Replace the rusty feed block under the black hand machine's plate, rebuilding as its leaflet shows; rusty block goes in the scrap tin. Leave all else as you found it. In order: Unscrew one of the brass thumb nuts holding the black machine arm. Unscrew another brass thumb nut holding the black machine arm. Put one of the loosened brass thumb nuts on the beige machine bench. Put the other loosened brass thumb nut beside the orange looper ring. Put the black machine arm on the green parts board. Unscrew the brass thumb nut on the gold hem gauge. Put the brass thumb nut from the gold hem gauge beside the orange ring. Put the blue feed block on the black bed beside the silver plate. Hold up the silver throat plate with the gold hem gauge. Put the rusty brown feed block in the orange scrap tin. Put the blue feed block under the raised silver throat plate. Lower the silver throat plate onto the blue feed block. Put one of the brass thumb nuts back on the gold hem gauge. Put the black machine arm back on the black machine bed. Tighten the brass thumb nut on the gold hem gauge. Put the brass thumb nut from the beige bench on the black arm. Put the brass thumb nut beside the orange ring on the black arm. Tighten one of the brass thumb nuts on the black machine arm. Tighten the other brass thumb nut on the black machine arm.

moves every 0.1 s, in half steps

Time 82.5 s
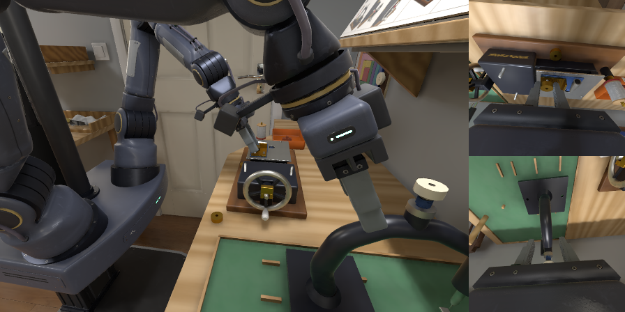C527 R537539297549587492516501599050e431479314 L516561386549586491517500598025e438475441

hold
hold
R500500500 L496500500
R506514499 L480502500
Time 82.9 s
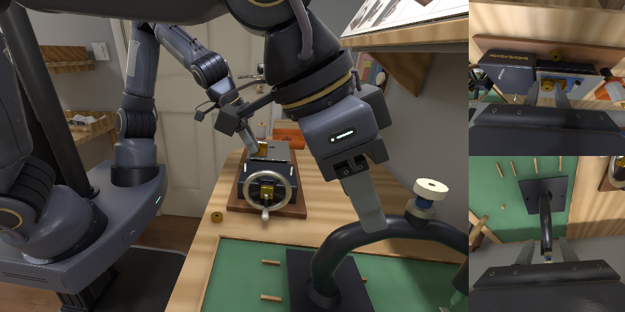C527 R537540297549587492516501599050e431479314 L516562385549586491517500598030e438475440

R514530498 L472502496
R521538498 L509500490
R523538497 L548500486
R522538495 L550498494
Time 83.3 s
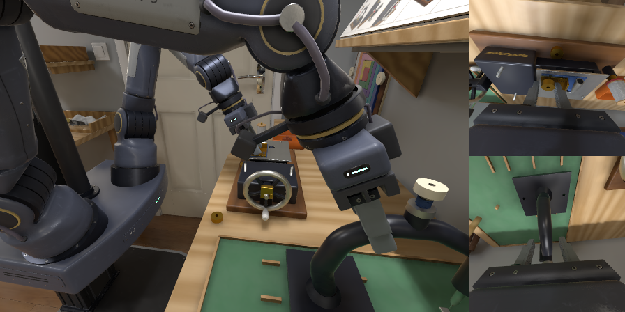C527 R542548297549587492516501599050e436482314 L520562385549587492517500599030e440475439

R516532496502500499460 L519498509
R506516499501500497460 L469498520
R500504500499500498460 L435498517
L443498505
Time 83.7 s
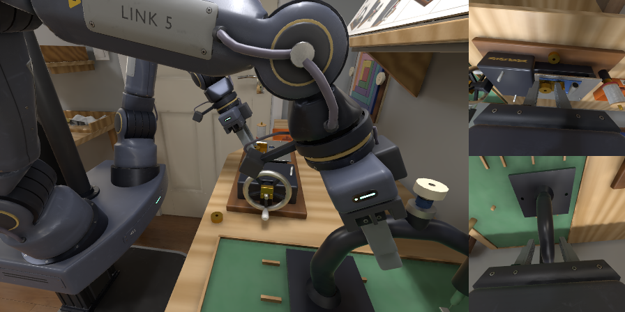C527 R543551296550586492516500599050e439483314 L513562387550586491518500598030e437475442

R498496501500500500500 L480498489
L531500480
L560500483
R498500501500500500460 L552500495
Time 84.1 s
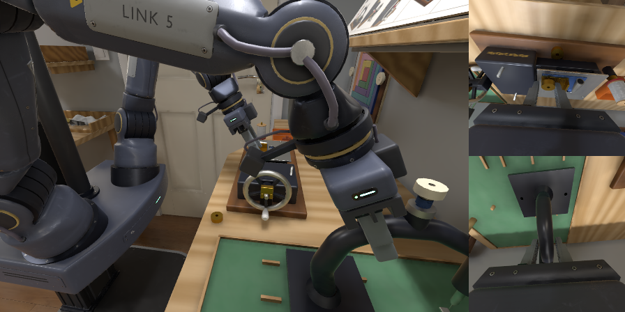C527 R544551296549587492516500599027e439483314 L520562385549587492517500599031e439475439

R498498501500500500466 L519498509
L468498518
L435498517
L445498504
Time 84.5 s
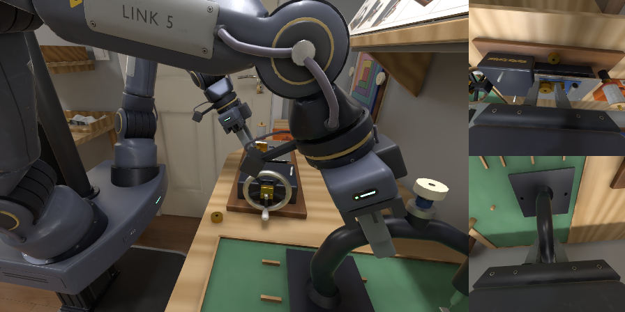C527 R544551296549587492516500599025e439483314 L513562387550586491518500598030e437475442

L482498488
L531500480
L562500482
L552498495
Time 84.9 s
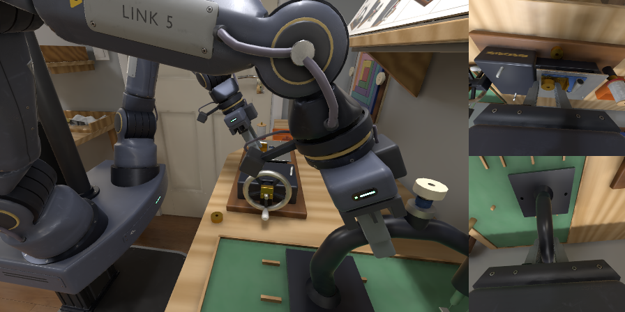C527 R543551296549587492516500599025e439483314 L520562384549587492517500599030e440475439

L519498509
L469498520
L435498517
L443498505
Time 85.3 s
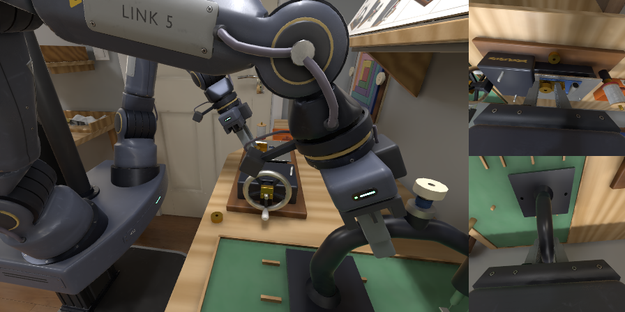C527 R543551296549587492516500599025e439483314 L513562387550586491518500598030e437475441

L478498490
L529500481
L563500484
L556498494
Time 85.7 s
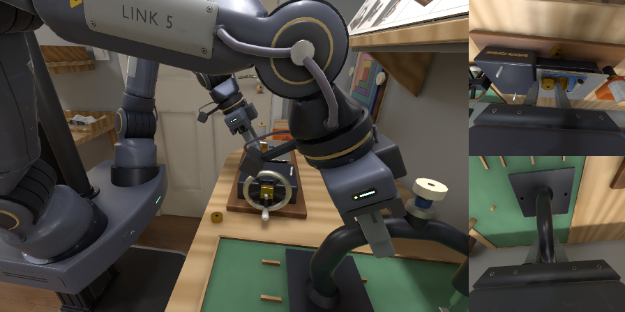C527 R543551296549587492516500599025e439483314 L520562384549587492517500599030e440475439

L517498508
L467498520
L436498518
L446498506
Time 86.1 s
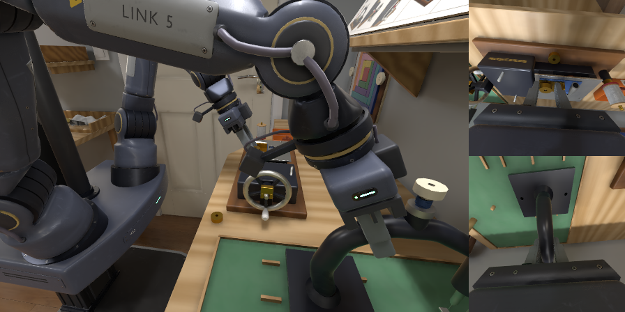C527 R543551296549587492516500599025e439483314 L513562387550586491518500598030e437475442

L480498489
L528500479
L561500485
L554498494
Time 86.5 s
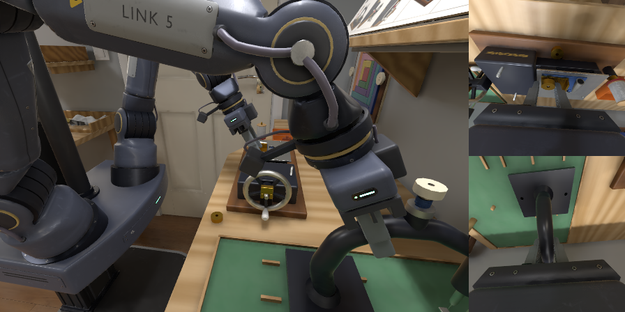C527 R543551296549587492516500599025e439483314 L520562384549587491517500599030e440475439

L519498509
L467496520
L436498518
L447498514
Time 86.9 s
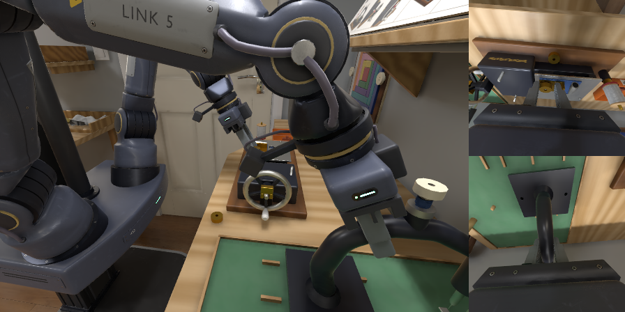C527 R543551296549587492516500599025e439483314 L513562387550586491518500598030e437475442

L478500509
hold
hold
R498478501 L496498491
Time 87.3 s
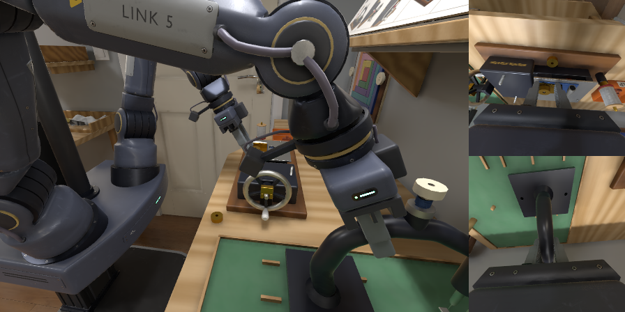C527 R543551296549587492516500599025e439483314 L512562388549586491518500598030e435475443

R492458501e491494508 L501498482
R475432506499496498500 L532498478
R454420515498492496500 L559498486
R433416522500490496500 L548498495
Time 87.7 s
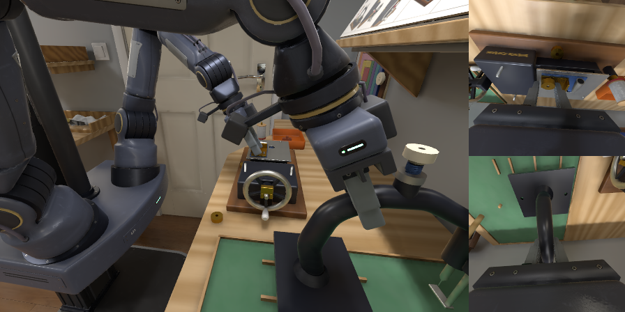C527 R537540298548587494512501599025e433480314 L520562384549587491517500599030e439476439

R421418523500486496500 L517498508
R414418528501484497500 L467496520
R416426533499480498500 L436496518
R431434542499474498500 L444498506
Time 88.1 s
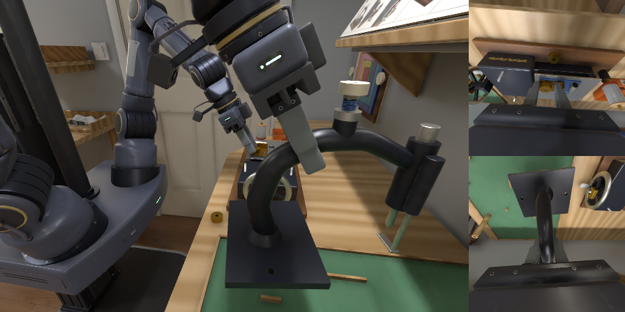C527 R520526303549587500499500600025e415476310 L513562387550586491518500598030e436475442

R450448552501466497500 L480500489
R474462561501460497500 L531502480
R486472565501456497500 L563500484
R497478564501454497500 L554498494
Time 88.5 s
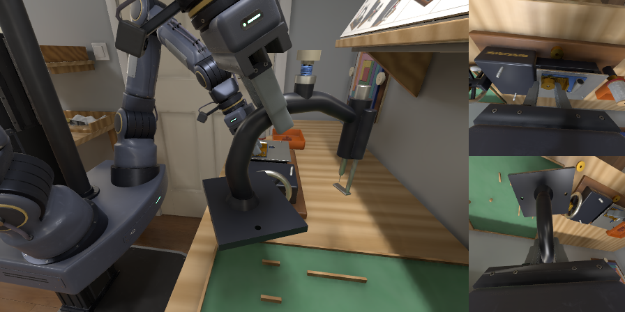C527 R515520316547587515470500595025e409475308 L520562384549587491517500599030e439475439

R502482562501456497500 L519498509
R503484564499456498500 L467496520
R502486566499456498500 L434496519
R502486562501458497500 L446498506
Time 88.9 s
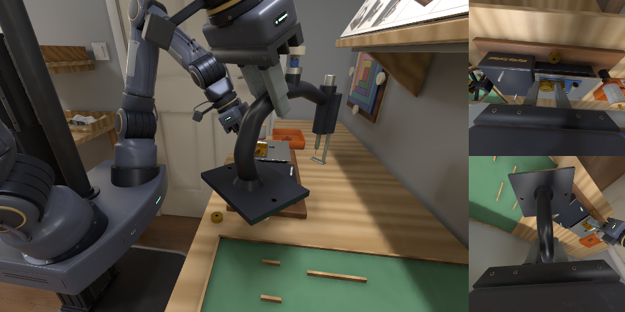C527 R516519329539587529441500580025e414476309 L513562387550586491518500598030e436475442

R505486563501456497500 L480500489
R507490562501456497500 L527498482
R509492561501458497500 L561500485
R508492564502456499500 L551498493
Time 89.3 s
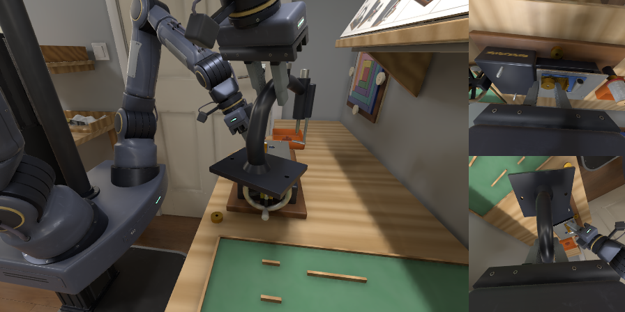C527 R518519342528587540418500557025e422477311 L520562385549587492517500599030e439475439

R508490564502456499500 L519498509
R508492566502458499500 L469500520
R507492569501458497500 L435498517
R506492560501462497500 L441498505
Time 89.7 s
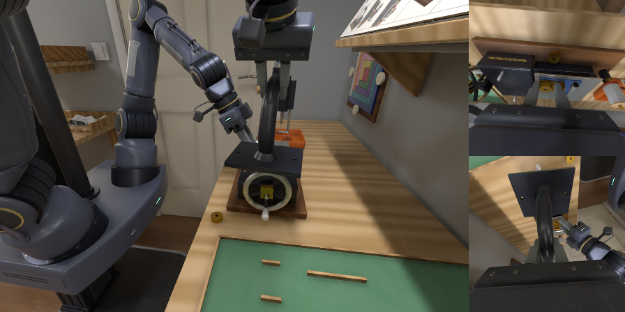C527 R520519356514587547404500528025e434480316 L513562387550586491518500598030e437475441

R505492548502470499500 L475498491
R504494524502484499500 L512500488
L531500496500500500470
R497490499 L526498500
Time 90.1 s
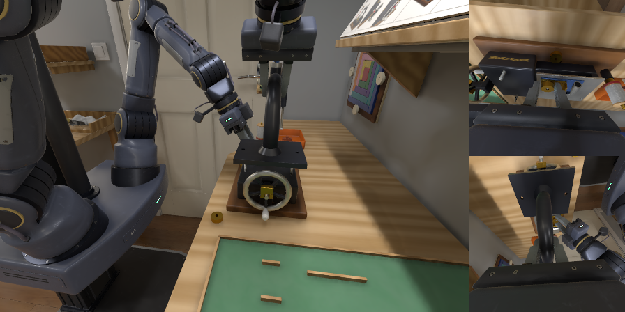C527 R521520361509587548402500518025e440483318 L516562385550586491517500598029e437475441

hold
R496490500502500499500
L499498498500502500500
L499498498500514500500
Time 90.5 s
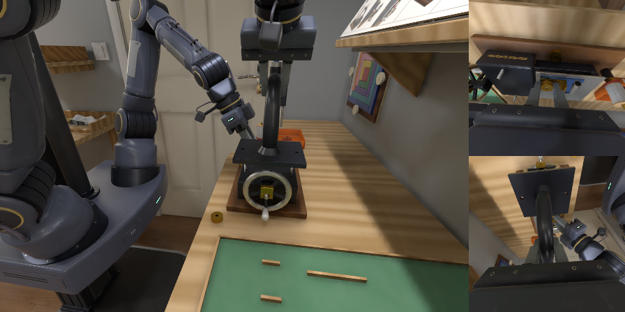C527 R521519361509587549402500518025e440483318 L516562386549587491518500598025e438475440

R497490499502500499500 L499498498499526498500
L499498498499532498500
L499496498499532498500
L499496498499522498500
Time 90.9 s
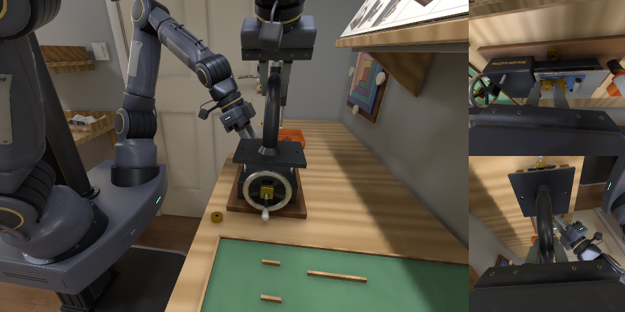C527 R521519361509587549402500518025e440483318 L516562386546587481537500593025e438476444

R497492499
hold
hold
L499496498500504500514
hold
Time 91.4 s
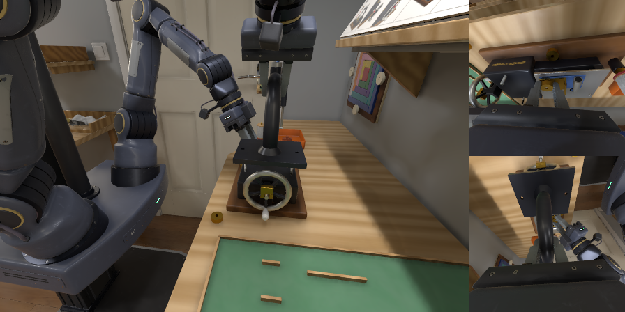C527 R521519361509587549402500518025e440483318 L516562386546587481538501593025e438476444

hold
hold
hold
hold
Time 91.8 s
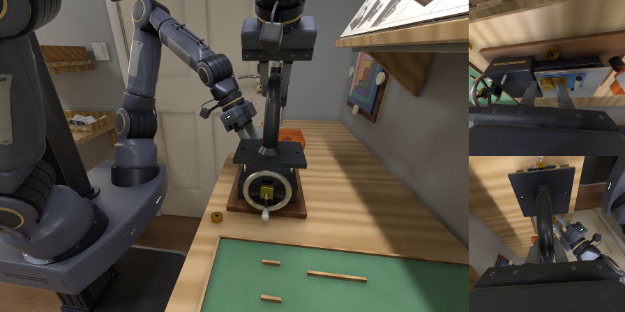C527 R521519361509587549402500518025e440483318 L517562385546587480539501592039e438476445

L494490501
L488474503
L473466507500498500500
L447474514500494500500
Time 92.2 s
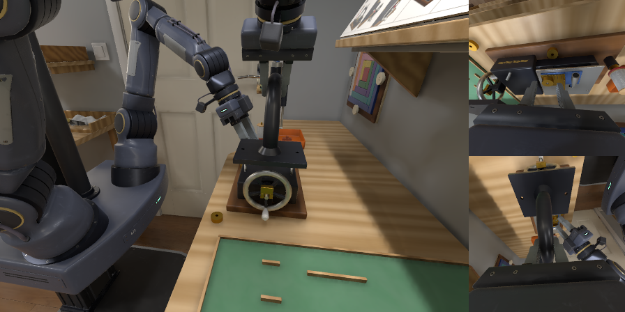C527 R521519361509587549402500518025e440483318 L513557386546587481538501593039e435475447

R498492512 L429490517500492500500
R504496535 L428502520500492500500
R507506551504498498500 L448520520500492500500
R506522550e512502523 L480542519502492499500
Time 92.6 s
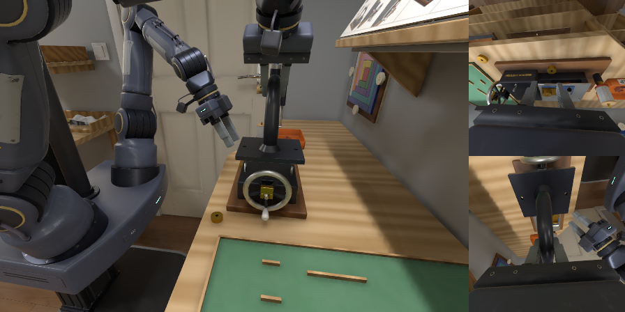C527 R522522368509586550401500517025e442484321 L500560390547586483532501595039e426475453

R504532535e508502518 L504554514502494499500
R502534519e506502508 L515550509500496500500
R498526505e504500498 L511536506
R496516500 L503514503500498500500
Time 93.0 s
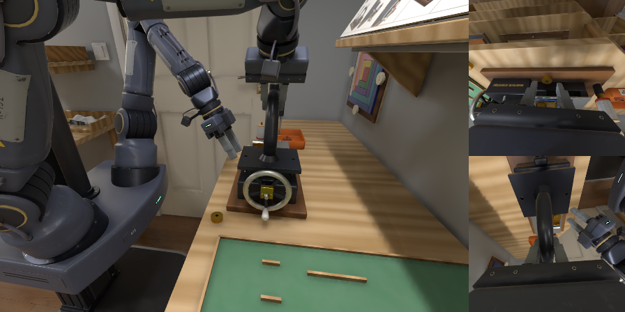C527 R523530373509586550401500517025e442484323 L503569392548587485530500595039e430475450

R497508497
R497506497
R497502497
R497496499
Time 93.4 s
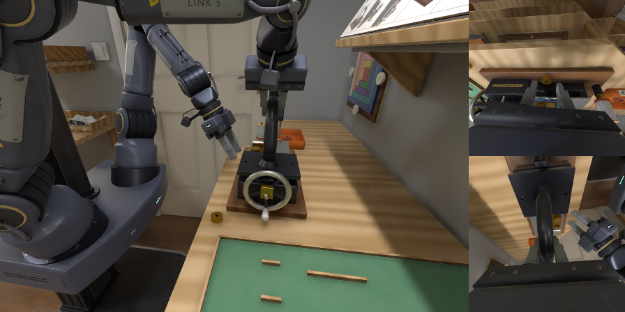C527 R523533372509586550401500517025e442484322 L503569392548587485529500596039e430475449

hold
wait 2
R497500497
R497510497
R497516497
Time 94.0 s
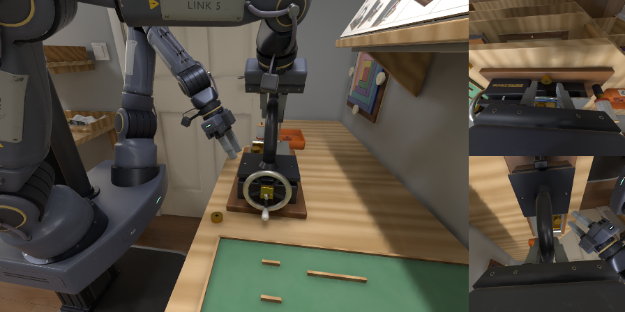C527 R523535372509586550401500517025e442484322 L503569392548587485529500596039e430475449

R496518502500500500521
R496510502
hold
hold
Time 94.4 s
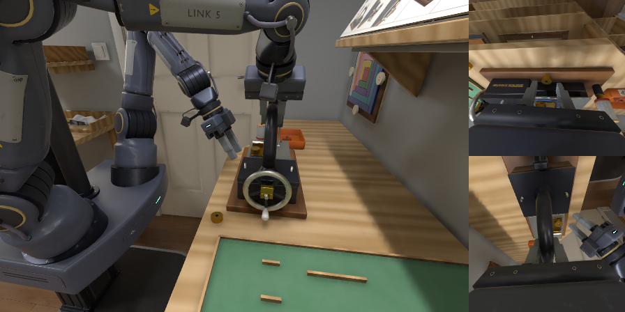C527 R523537373509586550401500517027e442484322 L503569392548587485529500596039e431475449

hold
hold
hold
hold
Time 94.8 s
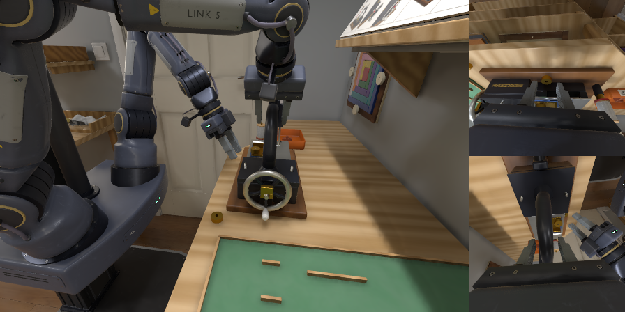C527 R523537373509586550401500517046e442484322 L503569392548587485529500596039e431475449

hold
R496476484
R489456470500502500492
R475460456502506499500
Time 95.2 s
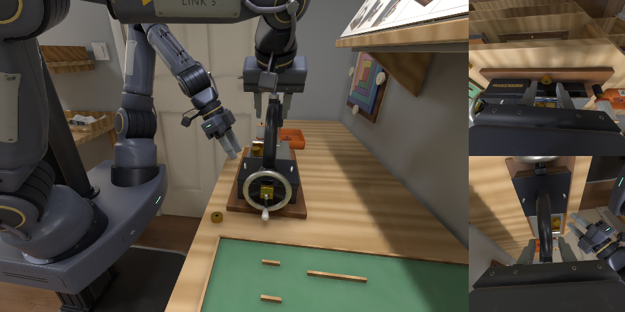C527 R522532369509586550402500518046e441483321 L503569392548587485529500596039e431475449

R457484451506510498500
R440510445507512497500
R429526439509516496500
R426534438511518495500
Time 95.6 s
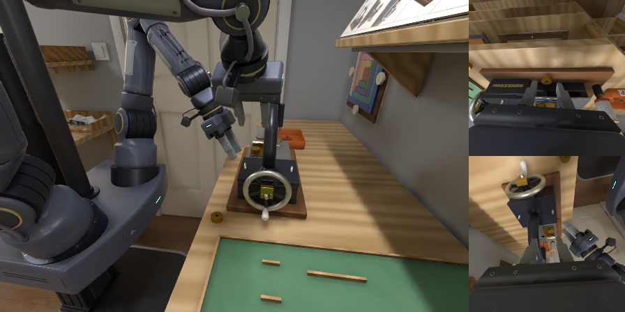C527 R509535357517583554404501528038e426478311 L503569392548587485529500596039e431475449

R426538438511518495500
R430548443510518498500
R438562450510518498500
R449578461510518498500
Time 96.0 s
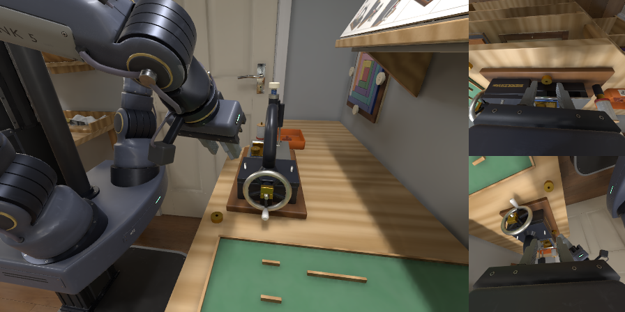C527 R496547345527578557409501541038e408476304 L503569392548587485529500596039e431475449

R464588472509516496500
R479600485507514497500
R489598494506512498500
R495580498504508498500
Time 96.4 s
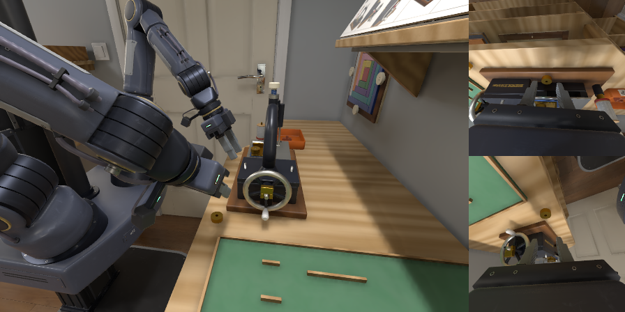C527 R492567342534574559413500550038e408477302 L503569392548587485529500596039e431475449

R496560500502506499500
R496530502
R498508501500502500500
hold
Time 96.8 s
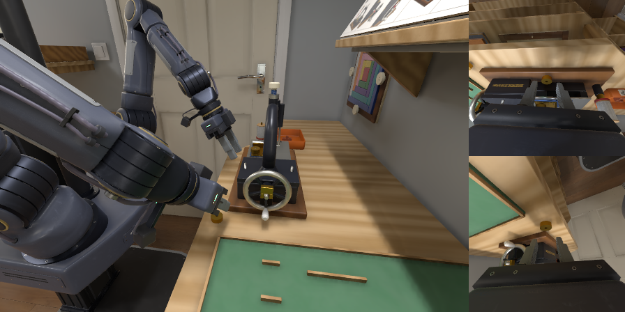C527 R492573342535573558414500552038e413478302 L503569392548587485529500596039e431475449

R498498501
R498500501 L502502499
R499512503 L509512496
R501526502 L519524494
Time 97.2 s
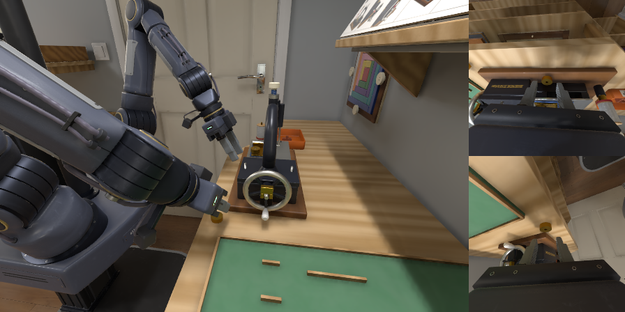C527 R492575342535573558414500552038e414478302 L504571392548587485529500596039e432475448

R500530500 L521528493
R497528499 L517524495
R496524502 L512522497
R498522501 L510520498
